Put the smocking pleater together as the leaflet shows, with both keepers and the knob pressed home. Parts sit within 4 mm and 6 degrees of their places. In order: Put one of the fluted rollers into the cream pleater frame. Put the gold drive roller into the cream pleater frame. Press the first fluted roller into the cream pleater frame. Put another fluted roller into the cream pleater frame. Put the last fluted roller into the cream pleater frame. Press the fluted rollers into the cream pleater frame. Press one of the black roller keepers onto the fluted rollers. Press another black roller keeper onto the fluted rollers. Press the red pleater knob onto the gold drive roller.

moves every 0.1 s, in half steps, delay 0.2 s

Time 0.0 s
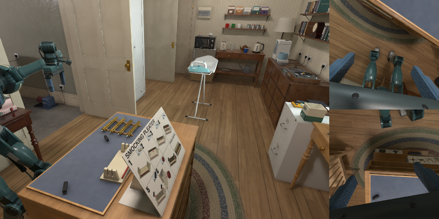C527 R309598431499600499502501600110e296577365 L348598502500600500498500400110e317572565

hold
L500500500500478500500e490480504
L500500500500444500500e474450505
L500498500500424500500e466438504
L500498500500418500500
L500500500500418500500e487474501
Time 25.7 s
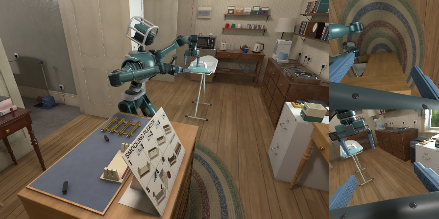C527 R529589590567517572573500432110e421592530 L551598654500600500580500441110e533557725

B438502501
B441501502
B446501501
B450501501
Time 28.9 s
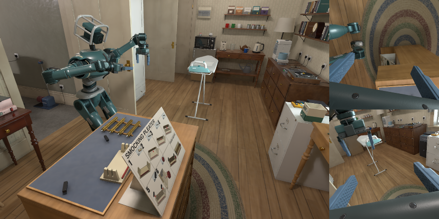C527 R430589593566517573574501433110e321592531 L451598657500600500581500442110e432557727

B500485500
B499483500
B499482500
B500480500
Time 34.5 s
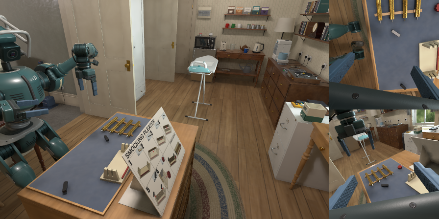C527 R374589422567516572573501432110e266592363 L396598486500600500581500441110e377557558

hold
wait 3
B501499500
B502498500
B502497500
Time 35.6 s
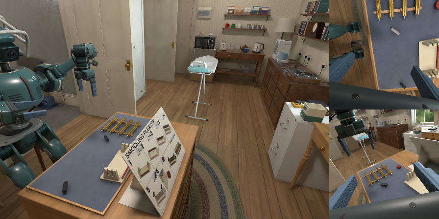C527 R374589420567516572573501432110e266592360 L396598484500600500581500441110e378557555

B505494500
B505493500
B506493500
B506493500
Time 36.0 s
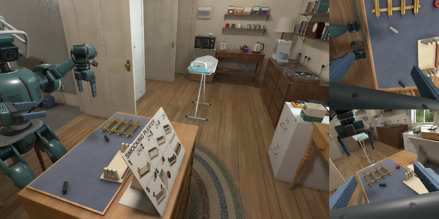C527 R376589417567516572573501432110e267592357 L397598481500600500581500441110e379557552

B506492500
B506492500
B506492500
B507492500
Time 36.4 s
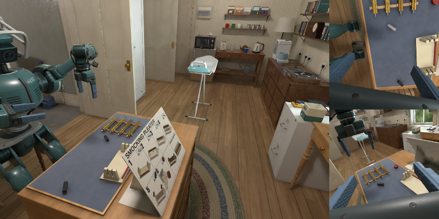C527 R377589413567516572573501432110e269592353 L399598477500600500581500441110e381557548

B507492500
B507492500
B506492500
B506492500
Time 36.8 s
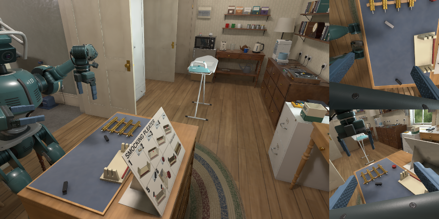C527 R379589409567516572573501432110e271592349 L400598473500600500581500441110e382557544

B506492500
B506492500
B506493500
B505494500
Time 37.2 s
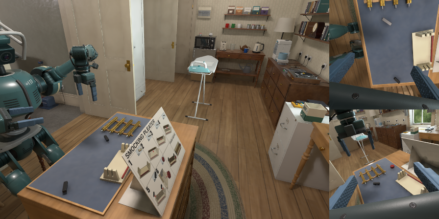C527 R380589405567516572573501432110e272592345 L402598469500600500581500441110e384557540

B505494500
B504494500
B504495500
B503496500
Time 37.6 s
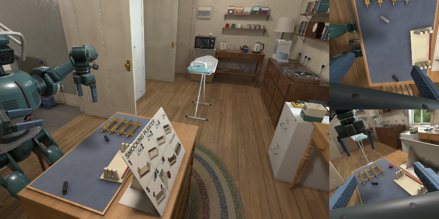C527 R382589402567516572573501432110e273592341 L403598466500600500581500441110e385557536

B503497500
B502498500
B501498500
hold
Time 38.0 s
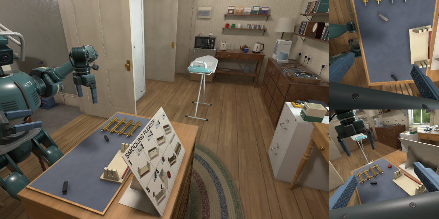C527 R382589400567516572573501432110e274592340 L404598464500600500581500441110e386557535

hold
hold
hold
hold
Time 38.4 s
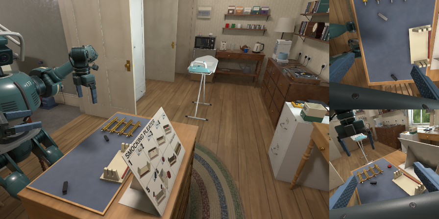C527 R382589399567516572573501432110e274592339 L404598463500600500581500441110e386557534

hold
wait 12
R517512495 L500512514500498500495
R536526491499498501500 L499526531500494500488
R551540488497496503500 L501536545500492500500
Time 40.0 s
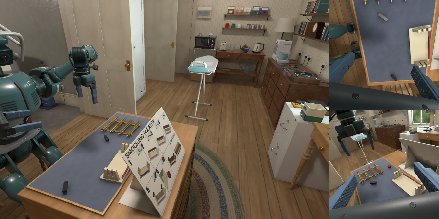C527 R383589399567516572573501432110e274592339 L404599463500600500581500441110e386557534

R559548484497496503500 L500542552500492500492
R561552484499496501500 L500542552500492500500
R563550482499496501500 L500542552500492500493
R564550481497496503500 L500544552500492500500
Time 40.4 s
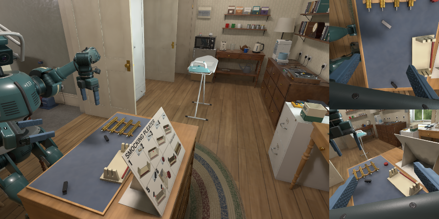C527 R396600396564519574576501435110e287591339 L404608475500600500584500446092e386562547

R563552482496496501500 L500544552501490501493
R561554484497496500500e565510511 L498546554501490501500e487522550
R560556485499496501500 L497546555500492500493
R556560486497496503500 L498544557500492500500
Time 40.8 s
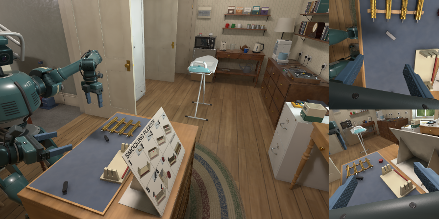C527 R410611392561521576578500437110e301594340 L403618486500600500588500452077e384568558

R551564490497498503500 L501544554500490500493
R548568493497498503500 L501544551500490500500
R547570495497496503500 L501544551500492500493
R546566493 L498544551500492500500
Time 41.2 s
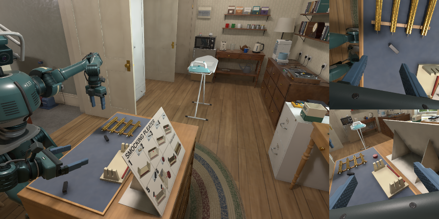C527 R421625389558523578580501440110e315599345 L403628498500600500591500459063e379574569

R547566495497498500500 L497544552500490500493
R548566493496496501500 L497546552501490501500
R548564493497496503500 L498546551501492501497
R536552494 L499536540500494500500
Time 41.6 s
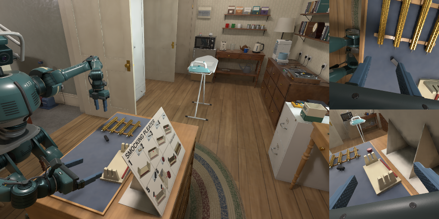C527 R430638388556525579582500442110e324606350 L403636508500600500593500464049e375580577

R521534497499500501500 L499522525
R510516496 L500510511500498500500
hold
hold
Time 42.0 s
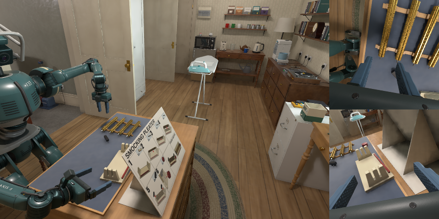C527 R437648387554527580583501444110e336613360 L403643516500600500595500468046e370586583

hold
hold
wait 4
L503514509e496498504
L505528517501500499503
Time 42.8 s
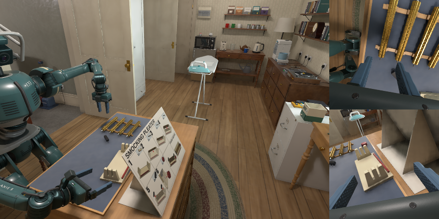C527 R437648387554527579582501443110e336613360 L403643516500600500595500468046e370586583

L508542526
L509552530500500500494
L509552533
L507552531
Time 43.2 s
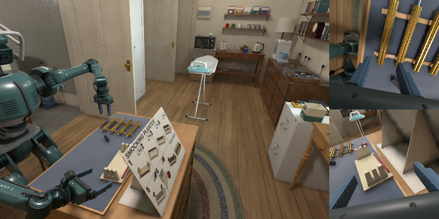C527 R437648387554527579582501443110e336612361 L404652521500600500595500468045e368588586

L507554529500498500500
L508558523
L504560513
L501558504
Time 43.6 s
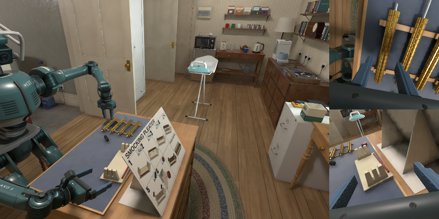C527 R437648387554527579582501443110e336612360 L406664527500600500595500469043e366592588

L501544501
L501530501
hold
L500504500
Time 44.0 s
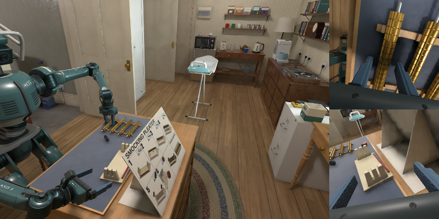C527 R437648387554527579582501443110e336612360 L406674528500600500595500469043e367594586

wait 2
L500500500500500500460
L500500500500500500460
L500500500500500500460
L500500500500500500466
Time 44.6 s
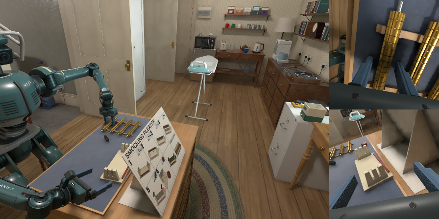C527 R437648387554527579582501443110e336612360 L406674528500600500595500469039e367594586

hold
hold
hold
hold
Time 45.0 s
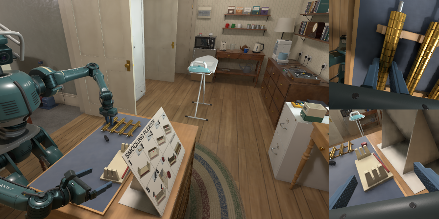C527 R437648387554527579582501443110e336612360 L406674528500600500595500469020e367594586

L501478499
L501454499
L502432496
L502422487e497478500
L511432465500500497500
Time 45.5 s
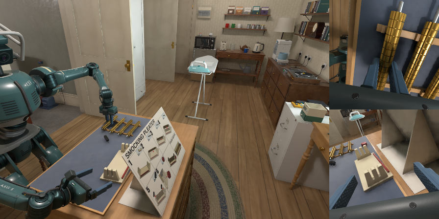C527 R437648387554527579582501443110e336612360 L406668528500600500595500469020e366593588

L521452440499498496500
L527472426499498496500
L530484423500498494500
L528490425499498493500e550476439
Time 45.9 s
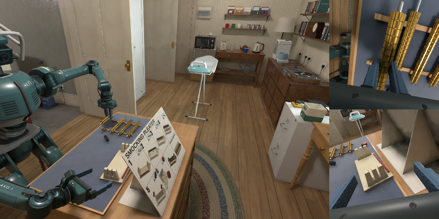C527 R437648387554527579582501443110e336612360 L409656520502600500595498470020e370589584

L525490424497496494500
L525488424497496494500
L527490423497498494500
L530490423497498494500
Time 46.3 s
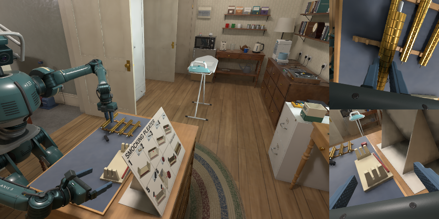C527 R437648387554527579582501443110e336613360 L415654502506600499596494472020e384583567

L531490422497498494500
L528490422499498493500e528488427
Re504494502 L524492423499498493500
L523492422497498494500
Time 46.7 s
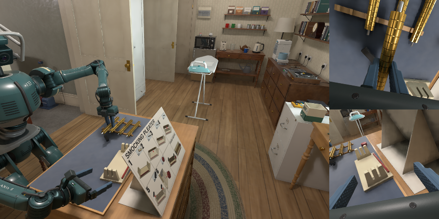C527 R437648387554527579582501443110e336613360 L422653484510599498596490474020e391582552

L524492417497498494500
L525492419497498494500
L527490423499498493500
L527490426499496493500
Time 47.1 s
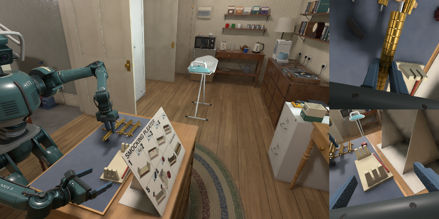C527 R437648387554527579582501443110e337612360 L427652467514599497596486476020e395581535

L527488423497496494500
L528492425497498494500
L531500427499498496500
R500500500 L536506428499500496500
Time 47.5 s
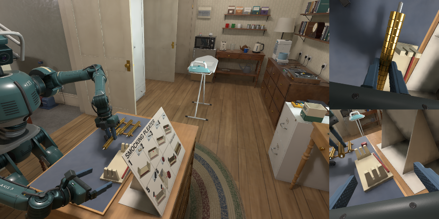C527 R437648387554527579582501443110e337612360 L433649450518598497596481478004e396583518

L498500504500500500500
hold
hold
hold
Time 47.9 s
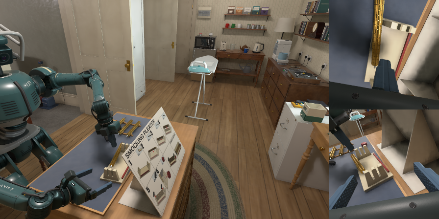C527 R437648387554527579582501443110e336612360 L436649443519598497596480479000e396584514

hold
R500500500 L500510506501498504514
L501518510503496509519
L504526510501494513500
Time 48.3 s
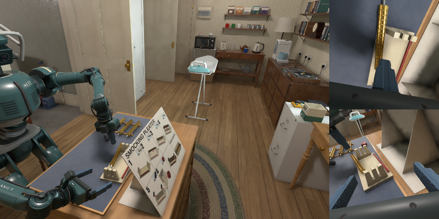C527 R437648387554527579582501443110e336612360 L436650444519598496596481479000e396584514

L505530512502492514521
L505534514502490514500
L504534513502490514512
L504534510502492514500
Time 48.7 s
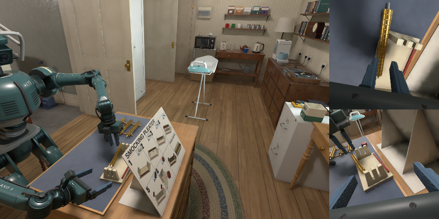C527 R437648387554527579582501443110e337612360 L436655447510600499598490484031e396589512

L504534507501494513500
L503534506501496507500
L501534504
L501534501
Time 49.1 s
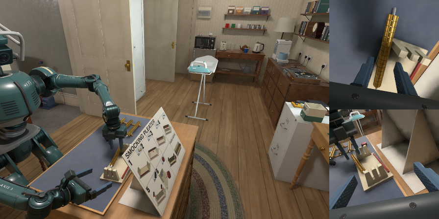C527 R437648387554527579582501443110e337612360 L437663449500600500599500490040e396595509

L500534500
L500526500
L501516499
hold
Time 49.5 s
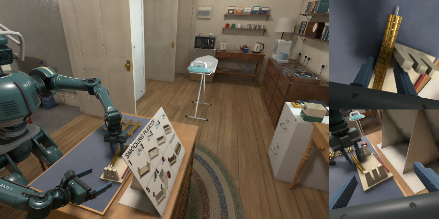C527 R437648387554527579582501443110e337612360 L437670449499600501599501490040e396599508

L499502499
hold
L500500500
L500500500500500500496
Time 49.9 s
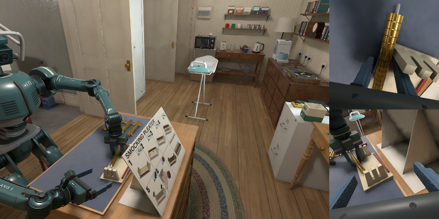C527 R437648387554527579582501443110e337612360 L437672449499600501599501490040e396599508

hold
L497502500
L499504501
L499504501
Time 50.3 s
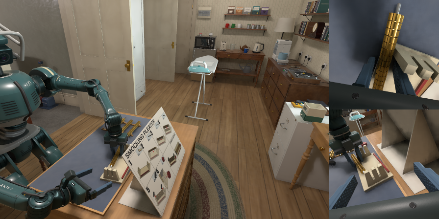C527 R437648387554527579582501443110e337612360 L437672449500600501599501490036e396599508

L499504501
hold
L500500500
hold
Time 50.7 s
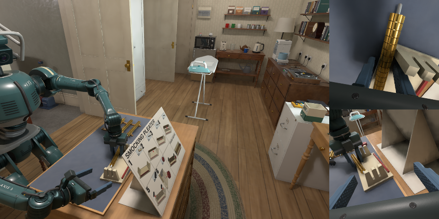C527 R437648387554527579582501443110e337612360 L437672449500600501599500490036e396600508

hold
hold
hold
hold
L500500500500500500464
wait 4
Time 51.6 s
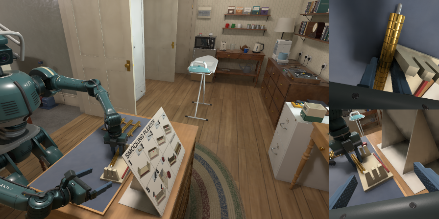C527 R437648387554527579582501443110e337612360 L437672449500600501599501490020e396600508

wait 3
L500496500
L500492500
L500488500
L499486499
hold
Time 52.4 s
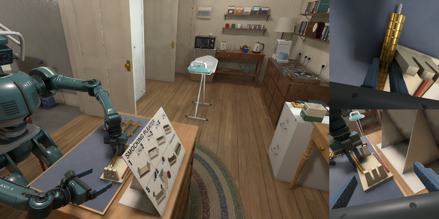C527 R437648387554527579582501443110e337612360 L437672449499600501599501490020e396599508

hold
L500494500
hold
hold
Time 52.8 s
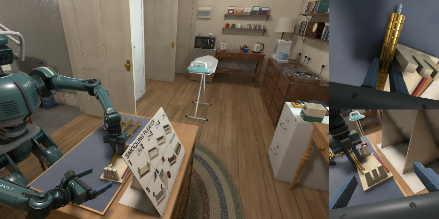C527 R437648387554527579582501443110e337612360 L437671449499600501599501490020e396599509

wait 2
L500490500
L501480501
L500472500
L499470499
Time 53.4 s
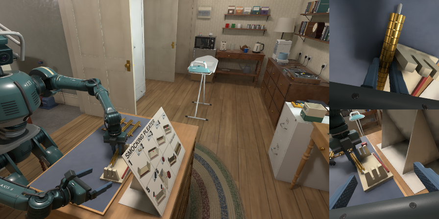C527 R437648387554527579582501443110e337612360 L437669449500600501599501490020e396598509

L500468500
L500466500
L500468500
L500468500
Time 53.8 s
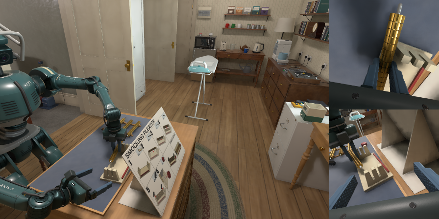C527 R437648387554527579582501443110e337612360 L437664449500600501599501490020e396595509

L499468499
L499468499
L502474490500502497500
L506482480497504494500
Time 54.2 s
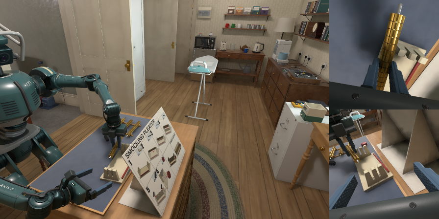C527 R437648387554527579582501443110e337612360 L437657449500600501599501490020e396591510

L508492473497506491500
L509496472499506490500
L508500471499506490500
L508502471497506491500
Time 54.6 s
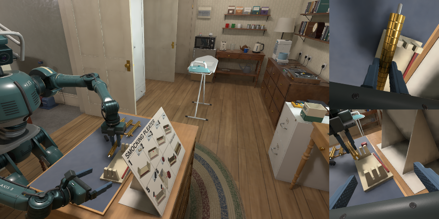C527 R437648387554527579582501443110e337612360 L438654444504600500599496487020e395590506

L509500472497506491500
L509498472497506491500
L509498472497504491500
L509500472499504490500
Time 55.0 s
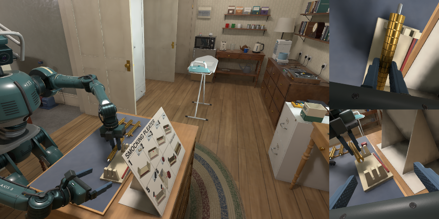C527 R437648387554527579582501443110e337612360 L440655438511599498598489482020e394592501

L508498479499504493500
L503498486499504496500
hold
hold
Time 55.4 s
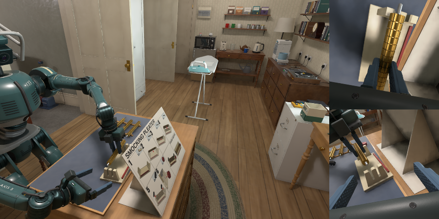C527 R437648387554527579582501443110e337612360 L442655433516599497597484480020e392592497

L500496500
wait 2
L497500500
L499506501
L500510500
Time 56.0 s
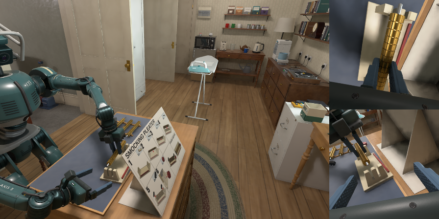C527 R437648387554527579582501443110e337612360 L442656432517599496596483479020e392593496

L500510500
L499508499
L500508500
L500508500
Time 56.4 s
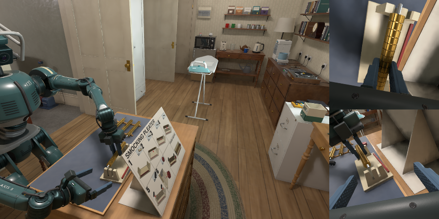C527 R437648387554527579582501443110e337612360 L442658432516599496596483479020e392594496

L499508501
L499508501
L499508501
L499508501
